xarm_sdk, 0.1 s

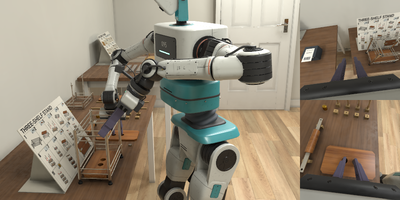R 274 -360 29, -22 -40 -89, -88 47 0, 32. L 472 233 304, 57 -29 -77, -46 -89 0, 32. Base. Camera 690 1231 729, -34 -89 -31, -93 37 -4
right.set_servo_cartesian([273.9, -360.3, 28.5, 179.8, -26.9, -118.1])
right.set_gripper_position(211)
left.set_servo_cartesian([471.8, 233.2, 304.2, 179.9, -40.1, -27.1])
left.set_gripper_position(215)
base.move(0.0, 0.0, 0.0)

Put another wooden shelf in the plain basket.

right.set_servo_cartesian([273.6, -360.4, 24.6, 179.9, -26.9, -118.1])
base.move(-0.1, 0.0, 0.0)
